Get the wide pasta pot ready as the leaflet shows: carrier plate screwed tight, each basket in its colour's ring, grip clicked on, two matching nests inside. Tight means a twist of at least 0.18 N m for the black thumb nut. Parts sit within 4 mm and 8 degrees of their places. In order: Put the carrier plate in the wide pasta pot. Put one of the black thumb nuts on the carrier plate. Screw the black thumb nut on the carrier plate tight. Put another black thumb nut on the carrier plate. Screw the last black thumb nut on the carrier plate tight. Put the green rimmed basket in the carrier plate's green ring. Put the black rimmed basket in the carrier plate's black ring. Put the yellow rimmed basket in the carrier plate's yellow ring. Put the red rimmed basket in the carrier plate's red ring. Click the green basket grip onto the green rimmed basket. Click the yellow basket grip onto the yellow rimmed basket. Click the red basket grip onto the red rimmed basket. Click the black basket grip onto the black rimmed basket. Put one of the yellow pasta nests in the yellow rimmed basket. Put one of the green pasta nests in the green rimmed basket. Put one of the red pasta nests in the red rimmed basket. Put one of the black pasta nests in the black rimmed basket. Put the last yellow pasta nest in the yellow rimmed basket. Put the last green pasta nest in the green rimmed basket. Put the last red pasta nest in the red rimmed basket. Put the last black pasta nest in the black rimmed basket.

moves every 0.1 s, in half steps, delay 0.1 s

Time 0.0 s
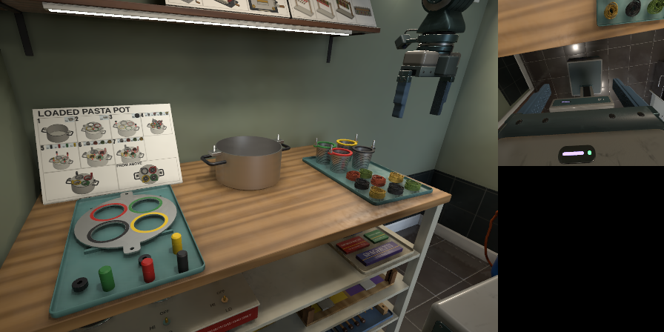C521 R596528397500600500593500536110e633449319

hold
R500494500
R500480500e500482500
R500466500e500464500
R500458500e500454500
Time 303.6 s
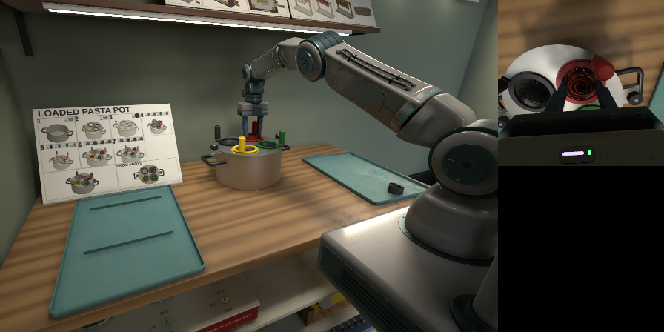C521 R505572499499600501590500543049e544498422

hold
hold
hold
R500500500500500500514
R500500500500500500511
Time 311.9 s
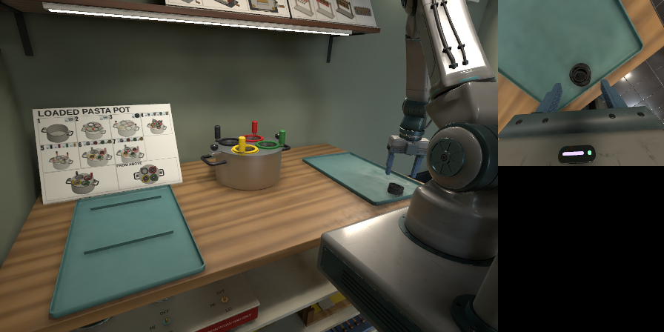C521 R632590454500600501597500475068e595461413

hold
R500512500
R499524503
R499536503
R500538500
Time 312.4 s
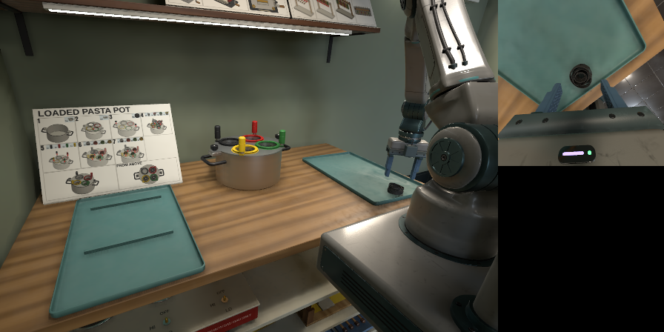C521 R632593454500600501597500475068e596464416

R499536498
R501528497
R500520500
R500516500
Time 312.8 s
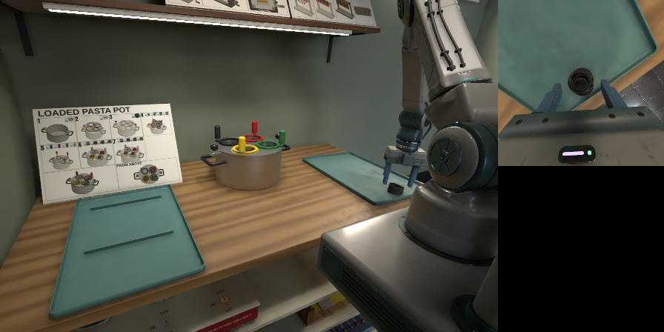C521 R632600454500600501597500475068e598467419

hold
hold
hold
R498500501500500500460
R498500501500500500460
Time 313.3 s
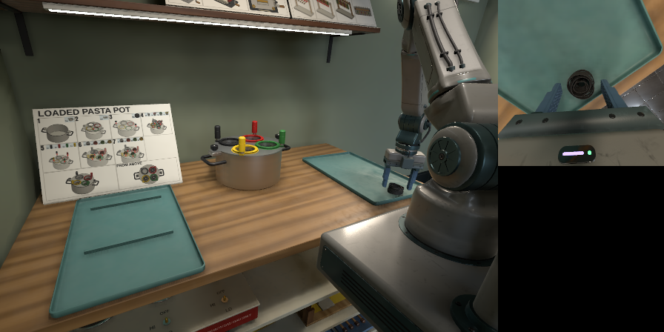C521 R632601454500600501597500475068e599468420

R500500500500500500460
hold
hold
R500500500500500500460
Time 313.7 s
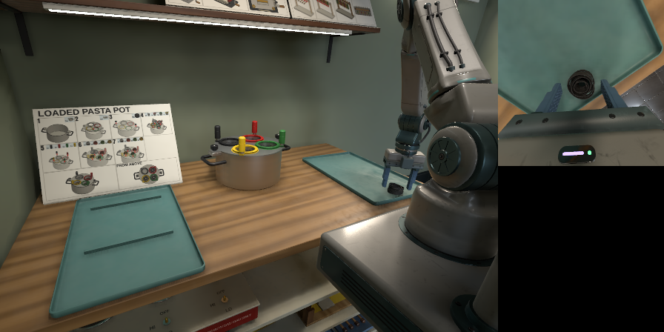C521 R632601454500600501597500475051e599468420

R500500500500500500490
R500500500500500500490
R498496501500500500490
R496482502
R487466504
R454458511500498500500
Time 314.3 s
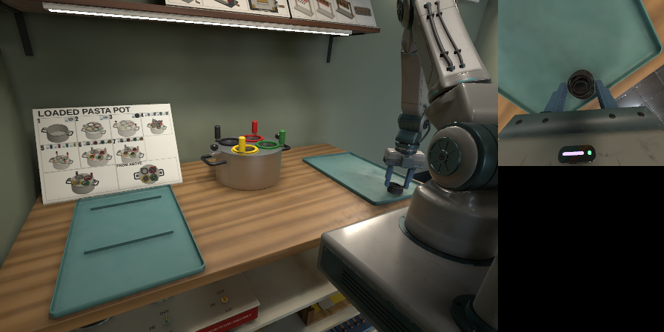C521 R631599454500600501597500475050e597466418

R420458519498494501500
R400458518498488501500
R395458513500484500500
R396458506500482500500
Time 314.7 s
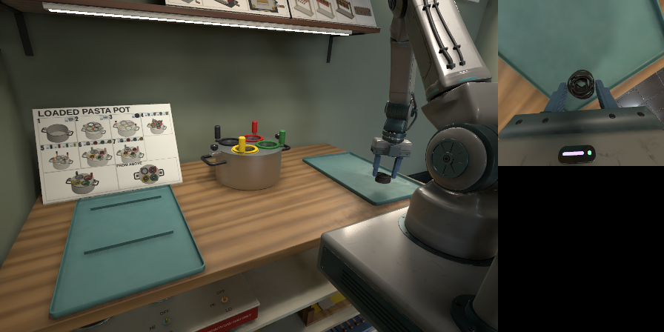C521 R615590457500600500598500481050e585460410

R394458502500478500500
R395460500500476500500
R395460495498476501500e457482452
R397460494498476501500e460484455
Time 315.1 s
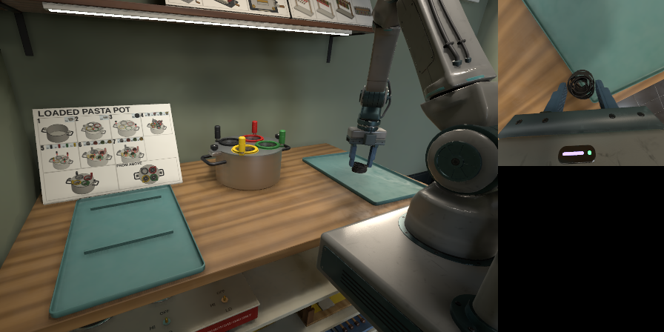C521 R593582458500600500600500496050e575456400

R395460495500476500500
R397464494500476500500
R395464495498478501500
R394466498498478501500
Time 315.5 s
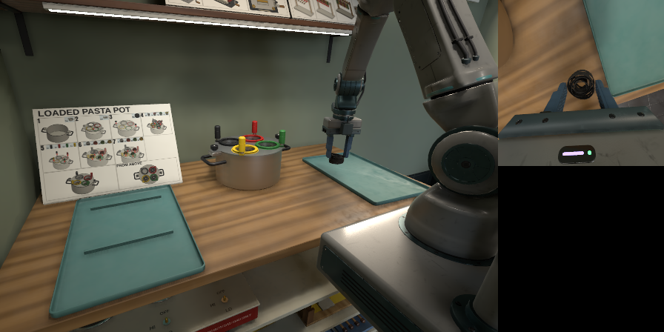C521 R571574456500600500599500514050e569453392

R392466501500476500500
R389468505501476502500
R391470509501478502500
R392476517500478500500
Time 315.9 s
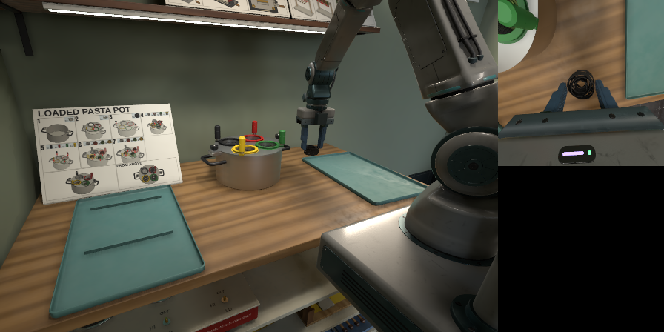C521 R549567457500600500595500530050e563454388

R393478523500476500500
R392482530500476500500
R395484535501478502500e451538522
R398490541501478502500
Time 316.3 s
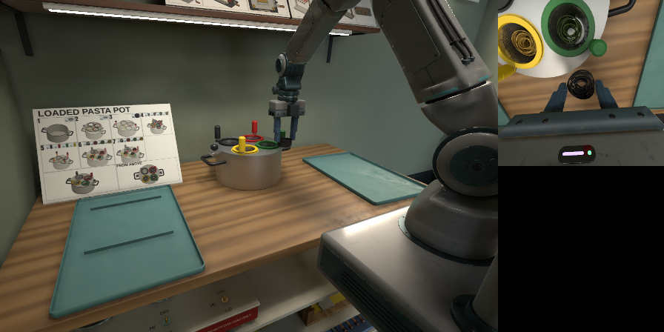C521 R526562462501600500589500545050e554460392

R400492546501478502500
R403498552500478500500
R405502557501480502500
R407506561501484502500
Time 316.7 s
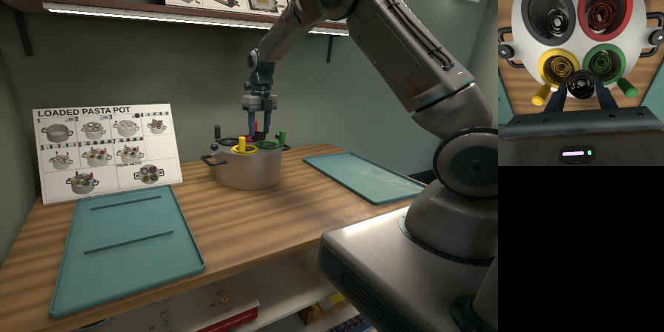C521 R506561471501600500581500559050e544473401

R412508561501488502500
R424514555
R440520545501496502500
R465522528
